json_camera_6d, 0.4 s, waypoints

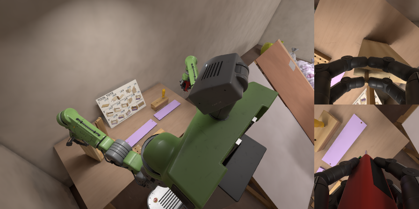R 246 -151 1270, -1 65 76, 100 7 -4, 21, tips 19 -18 145, 18 19 146, -18 16 145, -18 -16 145. L -444 234 910, -3 68 74, -97 -20 14, 0, tips 19 7 130, 18 -5 130, -18 -9 131, -18 10 130. Base. Camera 1158, 3 -68 -74
{"right": {"position": [0.246, -0.151, 1.270], "rotation": [0.074, -0.757, 0.649, 0.997, 0.066, -0.037], "gripper": 0.021, "thumb": [0.019, -0.018, 0.145], "index": [0.018, 0.019, 0.146], "middle": [-0.018, 0.016, 0.145], "ring": [-0.018, -0.016, 0.145]}, "left": {"position": [-0.444, 0.234, 0.910], "rotation": [-0.239, 0.710, -0.662, -0.971, -0.195, 0.140], "gripper": 0.000, "thumb": [0.019, 0.007, 0.130], "index": [0.018, -0.005, 0.130], "middle": [-0.018, -0.009, 0.131], "ring": [-0.018, 0.010, 0.130]}, "base": [0.000, 0.000, 0.000]}

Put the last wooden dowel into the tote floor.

{"right": {"position": [0.246, -0.152, 1.269], "rotation": [0.074, -0.757, 0.649, 0.997, 0.066, -0.037], "gripper": 0.006, "thumb": [0.016, 0.016, 0.125], "index": [0.027, -0.030, 0.111], "middle": [-0.011, -0.032, 0.105], "ring": [-0.010, 0.032, 0.106]}, "left": {"position": [-0.444, 0.237, 0.913], "rotation": [-0.239, 0.711, -0.662, -0.971, -0.196, 0.139], "gripper": 0.000, "thumb": [0.019, 0.006, 0.129], "index": [0.018, -0.004, 0.128], "middle": [-0.018, -0.005, 0.129], "ring": [-0.018, 0.006, 0.128]}, "base": [0.000, 0.000, 0.000]}
